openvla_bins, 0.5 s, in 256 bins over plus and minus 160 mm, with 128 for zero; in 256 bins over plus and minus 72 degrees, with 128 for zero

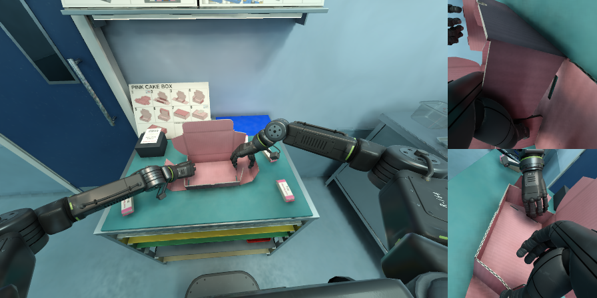R 76 66 600, 0 74 67, -99 -10 10, 44, tips 13 11 104, 18 67 105, 3 67 105, -10 68 102, -23 70 92. L -160 98 681, -11 0 99, -99 12 -11, 0, tips 5 -34 103, 17 -42 104, 5 -43 105, -11 -44 101, -23 -43 91. Base. Head -5 46. Camera 1452, 0 -70 -72

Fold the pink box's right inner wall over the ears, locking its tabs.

129 151 153 128 128 128 134 128 129 128 128 127 128 128 127 128 128 127 128 128 127 128 128 128 128 128 128 128 0 128 128 128 128 128 128 128 128 128 128 128 128 128 128 128 128 128 128 128 128
